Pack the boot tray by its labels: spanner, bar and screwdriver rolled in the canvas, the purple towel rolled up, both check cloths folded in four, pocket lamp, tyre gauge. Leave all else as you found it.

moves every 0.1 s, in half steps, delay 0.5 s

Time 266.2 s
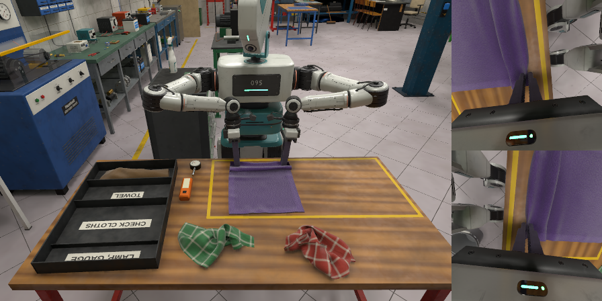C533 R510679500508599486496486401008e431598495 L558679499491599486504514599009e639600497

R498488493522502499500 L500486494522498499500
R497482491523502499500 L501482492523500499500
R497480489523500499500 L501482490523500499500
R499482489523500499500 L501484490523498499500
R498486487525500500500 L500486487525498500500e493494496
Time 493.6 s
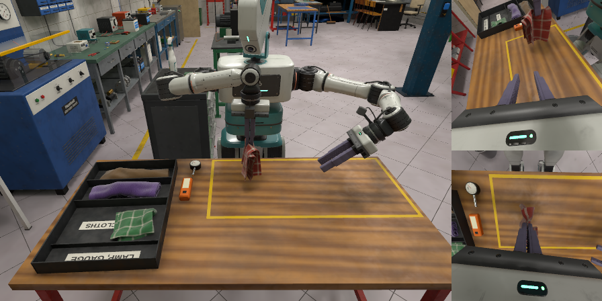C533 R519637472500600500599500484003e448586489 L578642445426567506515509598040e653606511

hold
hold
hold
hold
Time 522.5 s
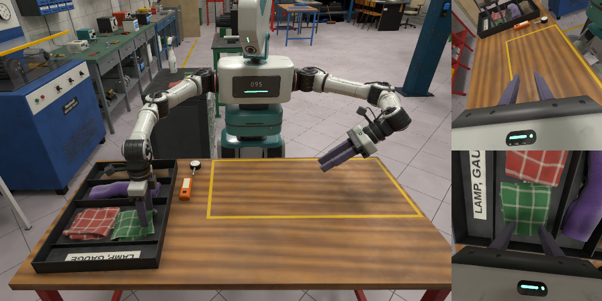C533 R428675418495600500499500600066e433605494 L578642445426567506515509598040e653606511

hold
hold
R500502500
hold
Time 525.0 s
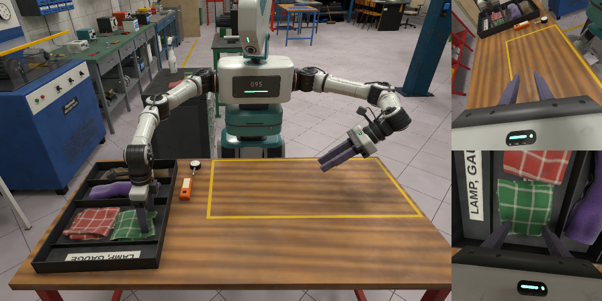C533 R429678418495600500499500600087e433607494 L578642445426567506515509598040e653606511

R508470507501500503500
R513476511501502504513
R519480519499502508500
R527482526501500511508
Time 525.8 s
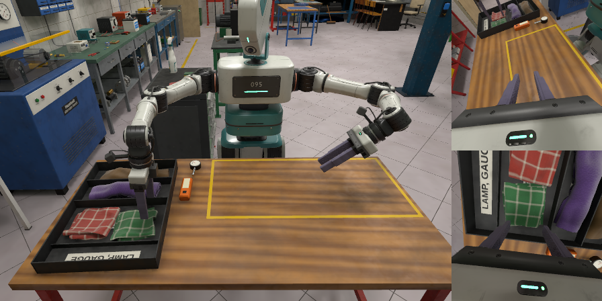C533 R431662419493600500499500600100e432599495 L578642445426567506515509598040e653606511

R542486544501502517500
R540488545503502518507
R536492544503502518500
R533496539501502515500e513482494
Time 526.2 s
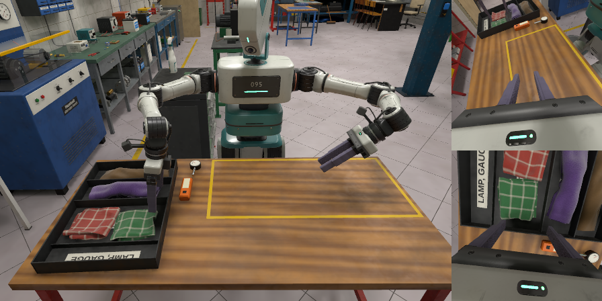C533 R438658426483599500500500600115e427596498 L578642445426567506515509598040e653606511

R530502535501502515500e514474496
R528508537501500515500e519474494
R528514537502500513500e522476492
R528518537502500513500e527476490
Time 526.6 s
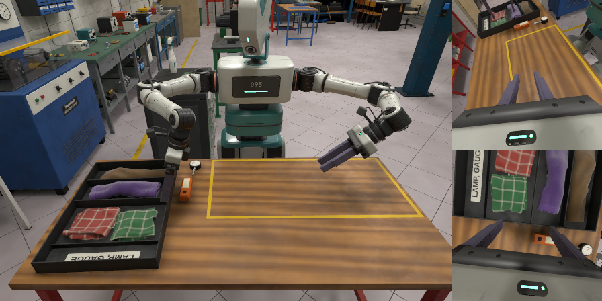C533 R446655435471596499501501600128e426594499 L578642445426567506515509598040e653606511

R528522537501500515500e532480485
R528524535501500515500e533492484
R525524532502500513500e535492484
R520524528503500511500e536488487
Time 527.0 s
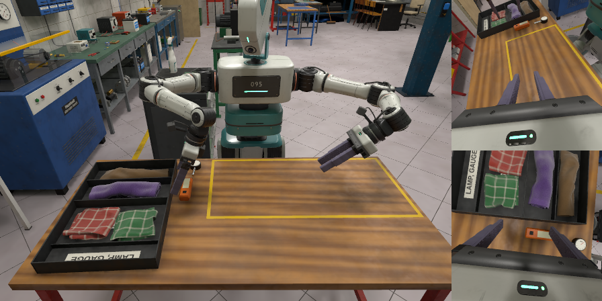C533 R453655444458591500502501600128e429589498 L578643445426567506515509598040e653607511

R516516520501500511500
R513512517501500509500
R505508510501500504500
R501502503
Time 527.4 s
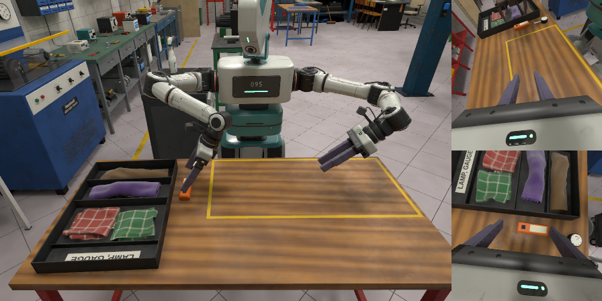C533 R460660452447585500502501600128e436585495 L578642445426567506515509598040e653606511

hold
hold
R496508499
R492514499
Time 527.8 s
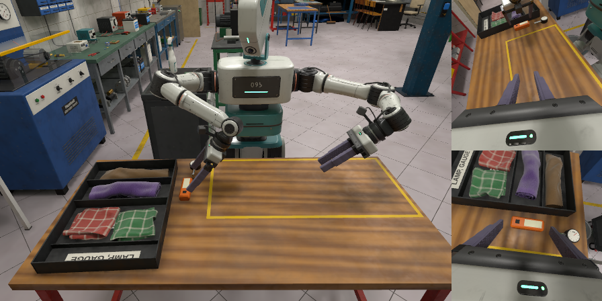C533 R464664457440580501502500600128e443584492 L578642445426567506515509598040e653607511

R487522502
R485526501
R483530501
R480532502
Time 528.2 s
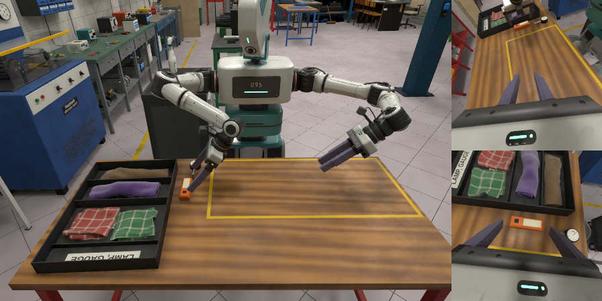C533 R464664458440580501502500600128e443584492 L578642445426567506515509598040e653607511

R482530503
R485526501
R487520500500502500500
R490514499
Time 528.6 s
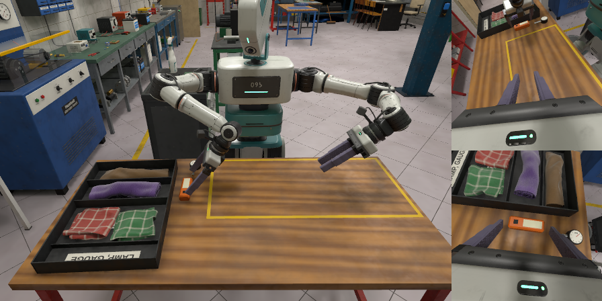C533 R462668458440580501502500600128e441587492 L578642445426567506515509598040e653607511

R496508499
hold
hold
hold
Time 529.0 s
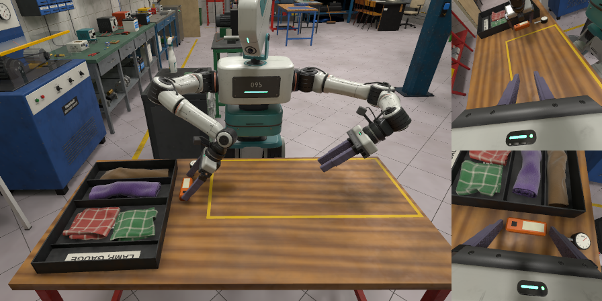C533 R458674458440580501502500600128e439590492 L578642445426567506515509598040e653607511

R500500500500500500495
hold
R500500500500500500495
R500500500500500500495
hold
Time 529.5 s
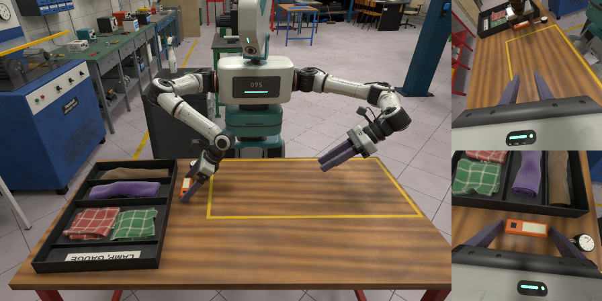C533 R456677458440580501503500600128e439591492 L578642445426567506515509598040e653607511

hold
hold
R500500500500500500495
hold
R500500500500500500495
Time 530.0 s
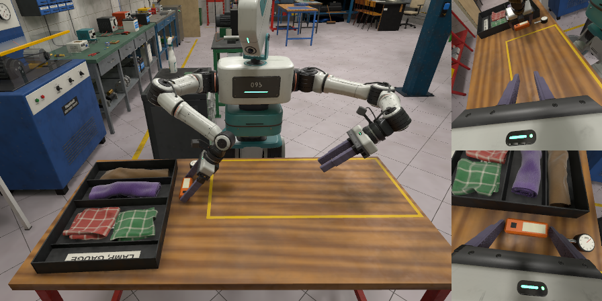C533 R456677458440580501503500600123e439591492 L578642445426567506515509598040e653607511

hold
R500500500500500500495
hold
hold
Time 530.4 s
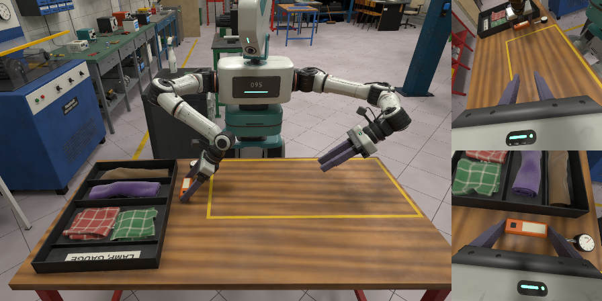C533 R456677458440580501503500600115e439591492 L578642445426567506515509598040e653607511

R500486500
R503472499500498500504
R503460497
R503454497
R503450497
R503450497
R501456496
R499464496499500502500
